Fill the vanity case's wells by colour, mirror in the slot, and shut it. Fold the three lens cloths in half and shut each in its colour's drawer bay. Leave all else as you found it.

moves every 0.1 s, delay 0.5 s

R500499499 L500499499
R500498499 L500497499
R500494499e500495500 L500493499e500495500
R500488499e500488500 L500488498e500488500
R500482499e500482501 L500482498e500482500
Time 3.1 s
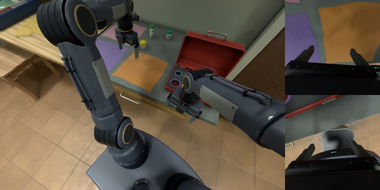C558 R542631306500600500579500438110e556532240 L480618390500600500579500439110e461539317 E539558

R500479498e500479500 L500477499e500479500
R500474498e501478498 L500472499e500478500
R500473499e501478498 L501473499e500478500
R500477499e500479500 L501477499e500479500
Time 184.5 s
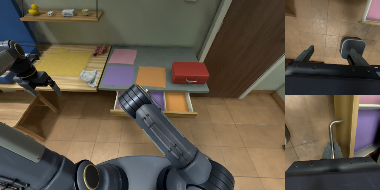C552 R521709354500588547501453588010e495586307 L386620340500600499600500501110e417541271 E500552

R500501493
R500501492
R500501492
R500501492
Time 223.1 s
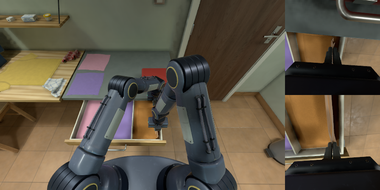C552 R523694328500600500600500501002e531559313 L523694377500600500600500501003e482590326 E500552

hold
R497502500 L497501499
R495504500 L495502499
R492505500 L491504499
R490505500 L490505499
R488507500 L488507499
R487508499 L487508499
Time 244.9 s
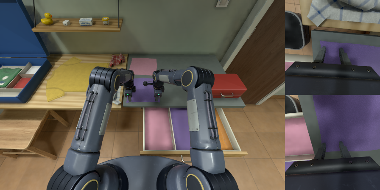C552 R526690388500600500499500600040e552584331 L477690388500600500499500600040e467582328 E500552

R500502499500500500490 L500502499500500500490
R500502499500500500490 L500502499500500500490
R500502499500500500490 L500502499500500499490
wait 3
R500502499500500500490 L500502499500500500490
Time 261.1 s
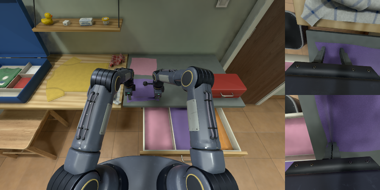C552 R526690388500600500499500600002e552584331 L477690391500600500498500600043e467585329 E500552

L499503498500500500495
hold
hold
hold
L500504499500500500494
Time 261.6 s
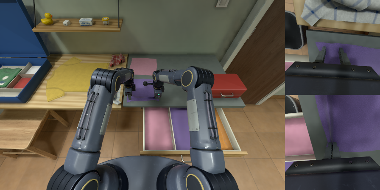C552 R526690388500600500499500600002e552584332 L477690392500600500498500600038e467585329 E500552

hold
L500503499
hold
L500503499500500500495
hold
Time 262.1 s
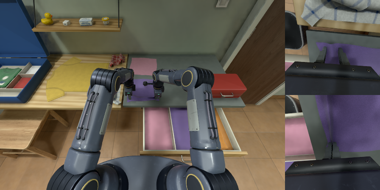C552 R526690388500600500499500600002e552584331 L477690391500600500499500600030e467584329 E500552

hold
hold
L499504498500500500494
hold
hold
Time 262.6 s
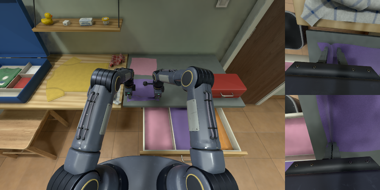C552 R526690388500600500499500600002e552584331 L477690392500600500499500600026e467585329 E500552

L499503499
L499503499500500500495
hold
L500504498
hold
L499503498500500500494
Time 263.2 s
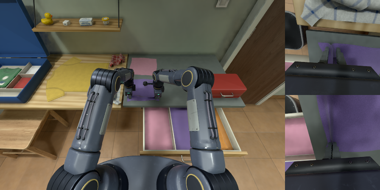C552 R526690388500600500499500600002e552584331 L477690392500600500499500600021e467585329 E500552

hold
hold
hold
L499504499500500500496
hold
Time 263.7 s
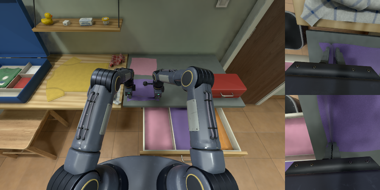C552 R526690388500600500499500600002e552584332 L477690391500600500499500600013e467584329 E500552

L499503499
hold
L499503499500499500497
hold
L499504499500500500504
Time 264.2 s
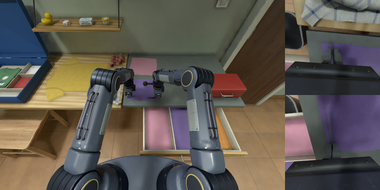C552 R526690388500600500499500600002e552584332 L477690391500600500499500600008e467584329 E500552

hold
L499503499500500500495
hold
hold
hold
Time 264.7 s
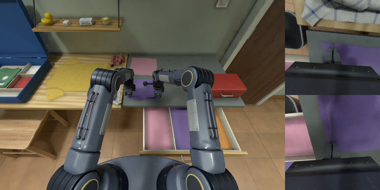C552 R526690388500600500499500600002e552584332 L477690392500600500499500600004e467585329 E500552

hold
hold
L499504499
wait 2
L499503499
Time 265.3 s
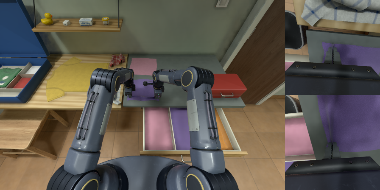C552 R526690388500600500499500600002e552584331 L477690392501600499498501600003e467585329 E500552

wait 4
R500497499500501500500 L499498499500501500500
R500492499 L499493499
R499484500500501500500 L500485500500502500500
R499478500500502500500 L500479500
R500473501 L501474501500502500500
R500473501499502499500 L501473501
R500471502 L501471502500502500500
R499472502500501500500 L500472501
R500472501500501500500 L500473500500501500500
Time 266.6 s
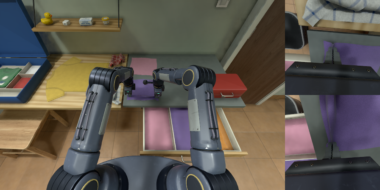C552 R526686388500600500500500600002e552582330 L477686391501600499500501600003e466583328 E500552

R499473499500502500500 L500472500500502500500
R500473498500502500500 L500473499
R500473497 L500472498
R500473497500501500500 L500473496500501501500
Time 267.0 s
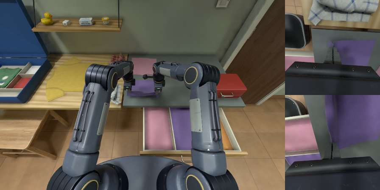C552 R526675389501600500502500600002e552577328 L477675392501600499503501600003e466577325 E500552

R500472495 L499472495
R500472494 L499473495
R499472493 L500473495
R499473493 L500473494
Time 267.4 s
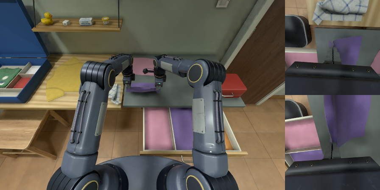C552 R526662389500600500505500600002e553570324 L477663392501600499505501600003e465571322 E500552

R499473494 L500473493
R500476493499501500500 L500475494500501500500
R500478491499502500500 L500478494500502500500
R499482490500504500500 L499481495500504500500
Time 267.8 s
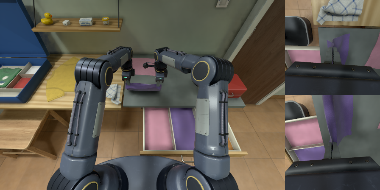C552 R526652388500600500505500600002e554565321 L477653391500600499505501600003e464566319 E500552

R498484488500505500500 L499483496500505500500
R498487487500506500500 L500487498500506500500
R498489486500507500500 L500490498500507500500
R498493484500508500500 L500493498500509500500
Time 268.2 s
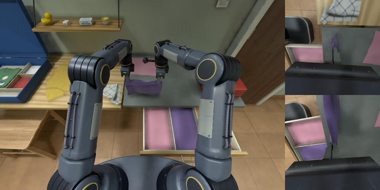C552 R526642385500600499506501600002e555561317 L477643389500600499506501600003e464561315 E500552

R496496482500510500500 L500495498500510499500
R495498481500511500500 L500498499500511499500
R495499481500512500500 L500500499500511500500
R495499480500512500500 L500500499500511500500
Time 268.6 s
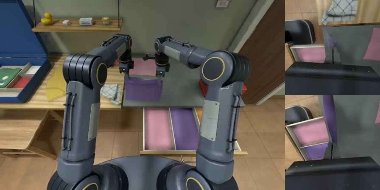C552 R525636380500600499515501599002e556555312 L477636388500600499515501599003e462558313 E500552

R496499480500512500500 L501500499501512500500
R495499481500511500500 L502500499501512500500
R494499481500511500500 L503500498500511500500
R493499481500511500500 L503500498500511500500
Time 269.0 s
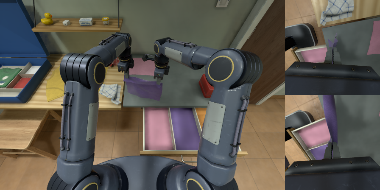C552 R524635374500600500527500596002e556551308 L477635388501600499528501596003e461558313 E500552

R493500481499511500500 L503500498500512500500
R492500482500512500500 L503500498500512500500
R492500482500512500500 L503500498500511500500
R492500481500512500500 L504500498500512500500
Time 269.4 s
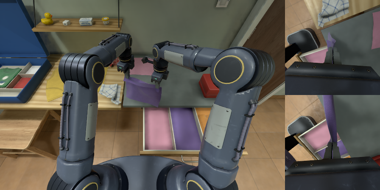C552 R522635366500600500543500590002e556547303 L478635388500600500543500590003e461558313 E500552

R492500482500511500500 L504500498500512500500
R492500483500511500500 L504500498500511500500
R492499484500512500500 L504500497500511500500
R492499484500512500500 L505500497500512500500
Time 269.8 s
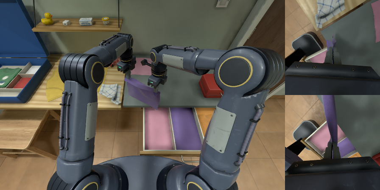C552 R519635359500600500557500582002e555544299 L479636387500600499557501582003e460558313 E500552

R491500484500512500500 L506499496500512500500
R490500483500511500500 L506499496501512500500
R491499483500511500500 L505500495501511500500
R490499484500512500500 L506500495500511500500
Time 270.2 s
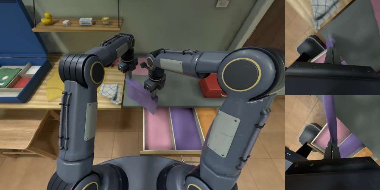C552 R515635351500600500571500570002e554541293 L481636387500600499571501570003e460558314 E500552

R489500485500512500500 L506500495500512500500
R489501485499512499500 L506500495500512500500
R489500485500511500500 L506499494500512500500
R489500486500511500500 L507499494500512500500
